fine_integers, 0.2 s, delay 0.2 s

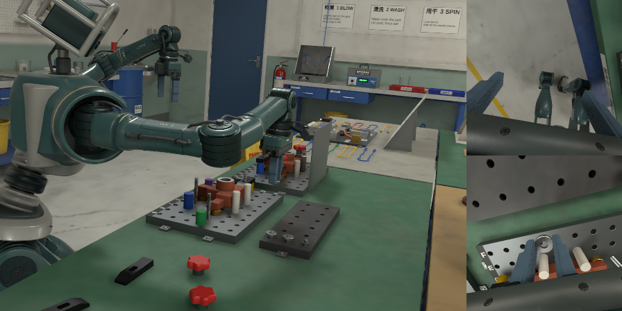R 498 -333 118, -1 0 -100, -82 -57 1, 23. L 425 225 264, 0 0 -100, 0 -100 0, 110. Base. Camera -242 -1299 467, 51 82 -24, 85 -52 7
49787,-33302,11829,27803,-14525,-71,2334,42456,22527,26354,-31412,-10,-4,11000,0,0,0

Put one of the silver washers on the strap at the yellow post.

50746,-24657,11987,27830,-14525,-73,0,42456,22532,26343,-31423,-7,0,11000,1,4,0
